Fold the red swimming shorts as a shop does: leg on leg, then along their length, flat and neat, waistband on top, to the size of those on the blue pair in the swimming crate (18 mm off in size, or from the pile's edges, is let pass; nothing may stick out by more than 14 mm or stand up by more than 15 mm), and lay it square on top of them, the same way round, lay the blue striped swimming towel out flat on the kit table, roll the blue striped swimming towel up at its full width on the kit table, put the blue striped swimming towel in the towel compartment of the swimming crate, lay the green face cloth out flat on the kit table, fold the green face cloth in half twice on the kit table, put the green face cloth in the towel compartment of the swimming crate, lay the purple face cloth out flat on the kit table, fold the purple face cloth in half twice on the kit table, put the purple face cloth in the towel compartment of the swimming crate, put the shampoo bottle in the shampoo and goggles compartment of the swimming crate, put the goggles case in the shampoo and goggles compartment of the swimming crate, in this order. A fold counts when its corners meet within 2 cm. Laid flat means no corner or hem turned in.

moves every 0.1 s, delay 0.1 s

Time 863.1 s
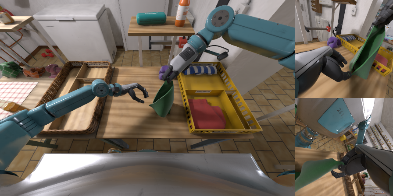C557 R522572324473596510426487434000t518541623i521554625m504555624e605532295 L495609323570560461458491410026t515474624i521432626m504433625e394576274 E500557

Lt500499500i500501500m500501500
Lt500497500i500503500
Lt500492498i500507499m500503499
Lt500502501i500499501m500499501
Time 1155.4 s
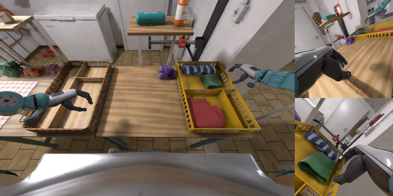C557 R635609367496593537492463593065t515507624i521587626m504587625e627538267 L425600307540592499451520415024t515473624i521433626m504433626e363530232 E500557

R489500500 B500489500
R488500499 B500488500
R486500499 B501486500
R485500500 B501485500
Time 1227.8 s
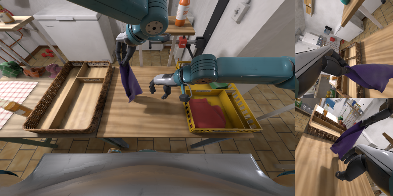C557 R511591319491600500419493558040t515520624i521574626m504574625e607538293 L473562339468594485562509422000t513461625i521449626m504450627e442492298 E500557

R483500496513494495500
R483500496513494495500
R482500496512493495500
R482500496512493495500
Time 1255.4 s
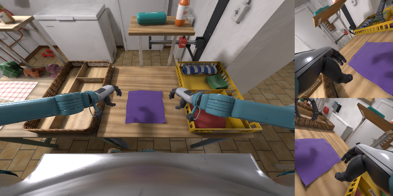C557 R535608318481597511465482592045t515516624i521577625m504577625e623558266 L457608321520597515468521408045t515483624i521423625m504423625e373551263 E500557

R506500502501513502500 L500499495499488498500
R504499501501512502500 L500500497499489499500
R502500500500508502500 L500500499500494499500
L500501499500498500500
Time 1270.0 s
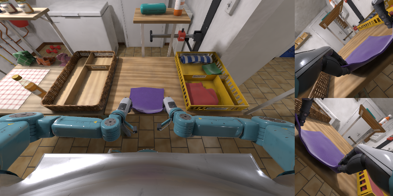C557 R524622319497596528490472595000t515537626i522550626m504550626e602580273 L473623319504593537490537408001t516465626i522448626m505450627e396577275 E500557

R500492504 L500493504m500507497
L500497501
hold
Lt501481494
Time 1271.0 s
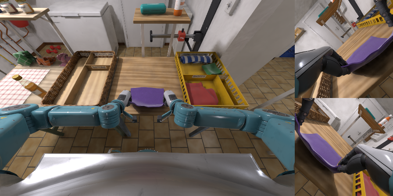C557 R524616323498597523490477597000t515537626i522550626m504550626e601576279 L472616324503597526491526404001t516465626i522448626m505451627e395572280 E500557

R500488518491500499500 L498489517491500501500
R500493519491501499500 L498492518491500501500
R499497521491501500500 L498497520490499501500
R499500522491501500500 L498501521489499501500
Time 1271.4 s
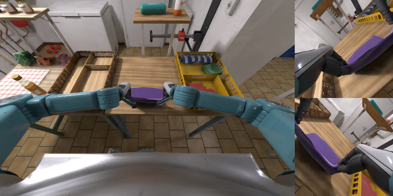C557 R524611331499600510491490599000t515537626i522550626m504550626e599571285 L471612331501599512491512401001t516465626i521448626m505451627e396566285 E500557

R499502524490501499500 L498502523489499501500
R499503525490500499500 L499503524490500501500e509489513
R499504524490500500500 L498504523490500501500
R500504521491501500500 L499503521490499501500
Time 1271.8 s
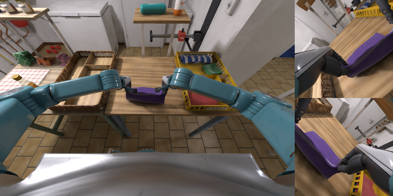C557 R524612340501600495492505600000t515537626i522550626m504550626e594569290 L471613340500600496492496400001t516465626i521448626m505451627e400563290 E500557

R500503516491501499500 L499502516490499500500i499510496
R500502511491500499500 L500502511491500500500
R500500506494500500500 L499501506494500500500
hold
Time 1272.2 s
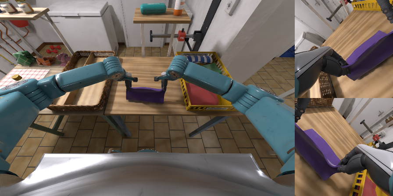C557 R524613347501598481493519598000t515537626i522550626m504550626e588566295 L470614346499598481493481402001t516465626i522448626m505451627e405560294 E500557

hold
L500500500
hold
hold
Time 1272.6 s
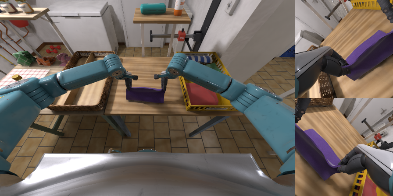C557 R524613347501598479493521597000t515537626i522550626m504550626e588566295 L470614347499598479493479402001t516465626i522448626m505451627e405560295 E500557

hold
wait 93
R500506508497501499500e494496505 L499506508497500501500
R499512515494502499500 L498511516494501501500
R499514519492502500500 L498514520492501501500
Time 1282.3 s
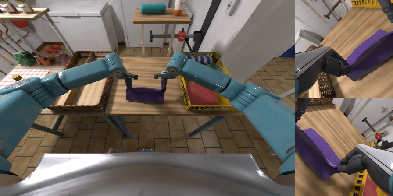C557 R524615349502597476494524597000t515537626i522550626m504550626e587566296 L470616349498597476493476403001t516465626i522448626m505451627e406560296 E500557

R499514517492503500500 L498514519492501501500
R500515515493503500500 L498515516492501501500
R500516514493502500500 L498516513493500500500
R500519513495501499500 L498518512496500500500
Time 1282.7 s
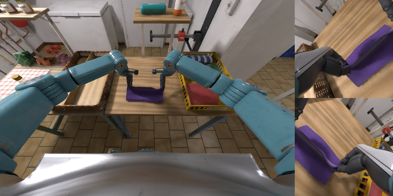C557 R523621355500594465497535594000t515537626i522550626m504550626e579565299 L469622355497593464492464407001t516465626i522448626m505451627e415560299 E500557

R500521511 L499520511498500500500
R500523509499500500500 L499521510499500501500
R500523509499500500500 L499521509499500501500
R500519508499500500500 L499517507499500500500
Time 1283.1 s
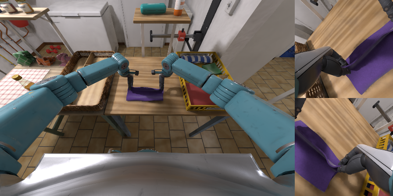C557 R523630360500592460498540592000t515537626i522550626m504550626e571566300 L468630360497592461492461408001t516465626i522448626m505451627e422562300 E500557

R500513505499500500500 L499512504499500500500
R500507502 L500506502
hold
hold
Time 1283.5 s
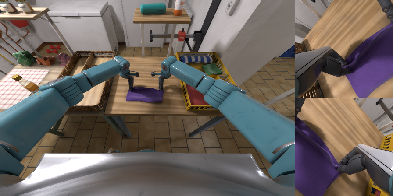C557 R523635362500591459498541591000t515537626i522550626m504550626e565567301 L468634361497591459492459409001t516465626i522448626m505451627e427564301 E500557

hold
hold
R503500500 L501500502
R504499500 L503500504
R504499500 L504499505
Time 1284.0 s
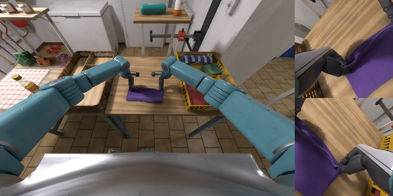C557 R523635362500591459498541591000t515537626i522550626m504550626e566567301 L469634362497591460492459409001t516465626i522448626m505451627e427564301 E500557

R504500500 L504499505
R503500499
L501500502
hold
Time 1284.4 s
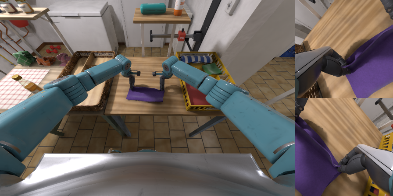C557 R525634361500591459498541591000t515537626i522550626m504550626e567567300 L470634363497591460492459409001t516465626i522448626m505451627e431563301 E500557

hold
hold
R501500499505502499500 L500501498505500500500
R501501497511504499500 L499501496511500499500
R500501495513505500500 L499501495513500498500e470505492
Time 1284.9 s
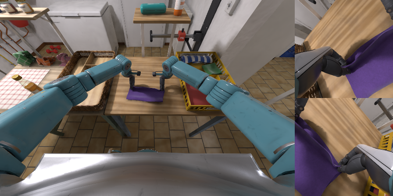C557 R525634361501592462499538592000t515537626i522550626m504550626e569568300 L470634364497593462492462408001t516465626i522448626m505451627e429564301 E500557

R500501496513504500500 L499501496513500498500
R500502498513503500500 L499502497512500499500
R500502498512501499500e513505493 L500502498512500499500
R500501498512500499500 L500501498512500499500
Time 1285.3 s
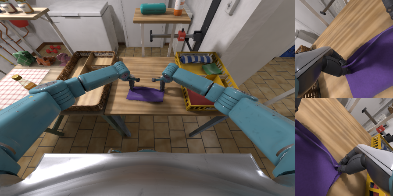C557 R525635361499598480505520598000t515537626i522550626m504550626e577572296 L470635363498598480492480402001t516465626i522448626m505451627e418566297 E500557

R500502499512500499500 L499502498511500499500
R500503499511500500500 L499503499511500499500
R500502499510500500500t501517494 L500503500511500499500
R501502501506500499500t501513496i498494498m500498498 L500503501t500485495i498507497m499503497
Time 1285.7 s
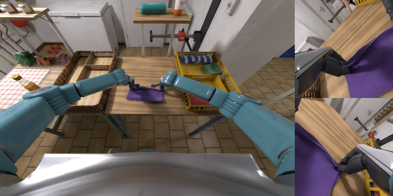C557 R525635361499600498505502600000t515537626i522550626m504550626e581574293 L470635363500600497492497400001t516465626i522447626m505451627e413569294 E500557

R501503504t500509498i499498499m500500499 L500503503t500490497i499504498m499499498
R501503506t500499499i499510501m500507499 L500503505t499500499i499496499m500491499
R501502507499500500500t500504499i500503500m500502499 L500502507499500500500t499496499i500501499m500496500
R501501507498500500500t500499498i500509498m500506498 L500502507t499502498i499497498m501492499
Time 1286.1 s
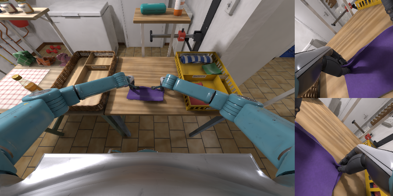C557 R525635362500600503505497600001t515537626i521552626m504553626e582575292 L470635364500600503492503400003t516463625i522443627m504448625e413570293 E500557

R501501507t500502499i500506498m500501499 L500501507499500500500t499500499i500500499m500497500
R500501506501500500500t500496498i500514497m500507499 L500501506501500500500t499506499i499494498m500493500
R500500505503500500500t500497499i500505500m500503500 L500500505503500500500t499504499i500496499m500497500
R500500503504500500500t500491499i500505501m500507501 L500500503504500500500t499510499i500492500m500493500
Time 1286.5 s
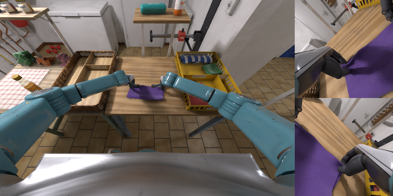C557 R525635364500600502505498600008t515536624i521560624m504558625e580574293 L470635366501600502492503400010t515466624i521441625m504441625e414570294 E500557

R500500502504500500500t500485499i500507501m500510501 L500499502504500500500t500515499i500489501m500489500
Rt500480499i500511500m500513500 Lt500518499i500489501m500488500
R500500501t500482499i500509500 Lt500515499
Rt500487500m500505500 Lt500510500m500496500
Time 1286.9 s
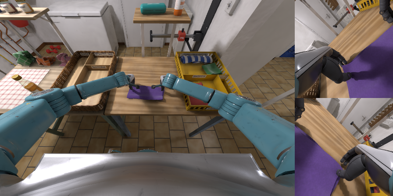C557 R525635365500600507505493600037t515519623i521572625m504572625e580575292 L471635367500600507492507401040t515482623i521428625m504428625e414570293 E500557

hold
Rt499497501 Lt500502501i500499500
Rt499500501 Lt500499501
Rt499502501 Lt500497501
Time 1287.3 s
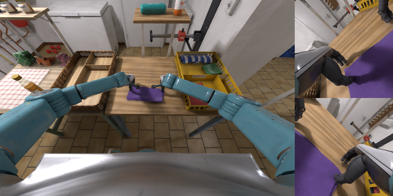C557 R525635365500600507505493600048t515511623i521574625m504574625e580575292 L471635367500600507492507401048t515488623i521425625m504425625e414570293 E500557

R500500500t500503501 Lt500496501
Rt500504501 Lt500495501
R500499500t500505501 L500499501t500495501
R500496500501500499500t500505501 L500496501t500495501
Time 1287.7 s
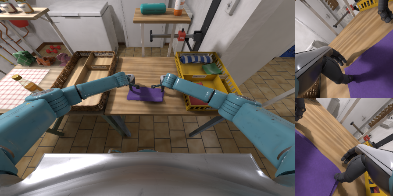C557 R525635365500600507505493600046t515514624i521574625m504574625e580575292 L471635367500600507492507401044t515485624i521425625m504425625e414570293 E500557

R500493501t499505501 L500493501t500496500
R500490501 L500491500
R503488500500498502500t500502499 L497488500500501498500
R508487499499493505500 L491486501499503495500t500501500
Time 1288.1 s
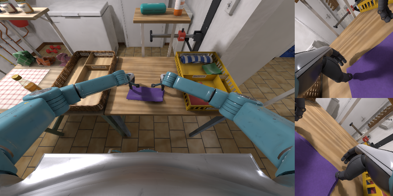C557 R525632366500600507505493600040t515519625i521574625m504574625e581574292 L470632367501600507492507401040t515480625i521425625m504425625e413569293 E500557

R514485498499489507500t500500499e530487495 L483484501499505493500
R519483497499488508500t500499500 L476483501499506492500
R520484497499488508500 L475484500499506492500e471484492
R517488497499488508500 L478487500498506492500
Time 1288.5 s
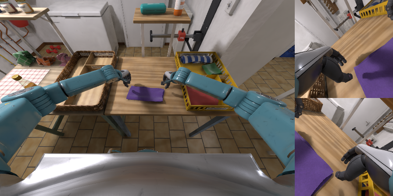C557 R531625365490599505490494599040t515519624i521574625m504575625e592570290 L463625368511599506485507401041t515481625i521425625m504425625e404566291 E500557

R512492498499491507500 L485492501498504494500
R506496500499495504500 L493497501499502497500
hold
R500500500500500500500 L499500500
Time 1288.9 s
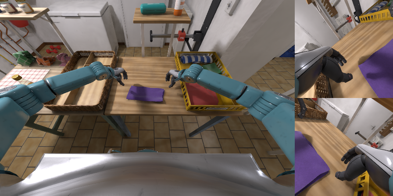C557 R535622364481598503480493598041t515519624i521574625m504575625e600566288 L458622368518598503481507402041t515481625i521425625m504425625e397561289 E500557

hold
hold
hold
R492500498500495498500t500496500i500504500m500504500 L494492494501502499500
R483499496501489497500t500497500i500503500m500503500 L488483487501503497500
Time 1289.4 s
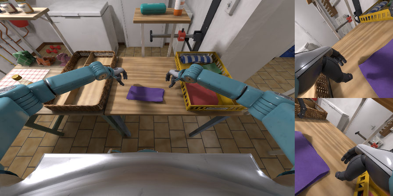C557 R535622364482598503480493598041t515519624i521574625m504575625e600566288 L458622368518598503481507402041t515481625i521425625m504425625e397561289 E500557

R479498495501487496500t500493500i500507500m500507500 L484479484501504497500
R479499495501487496500t501498500i500502500m500502500 L485480484501505497500
R481499496501487496500t501493500i500507500m500506500 L487481484502505497500
R481499495500487496500t500498500i500502500m500502500 L487483483502504497500
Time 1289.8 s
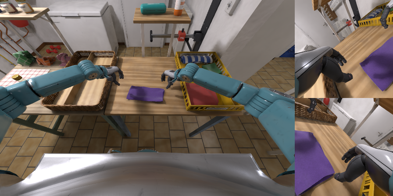C557 R527622362486599502464494593052t515514624i521580625m504580625e597565291 L452614362522597504475510404041t515481625i521425625m504425625e388557283 E500557

R481499494500487496500t500493500i500507500m500507500 L487486483501504497500
R482499495501487496500t500498500i500501500m500502500 L488490483500504497500
R483500496501487496500t500493500i500506500m500506500 L489492483500504497500
R483499496501487496500t500498500i500502500m500502500 L489494482500503498500
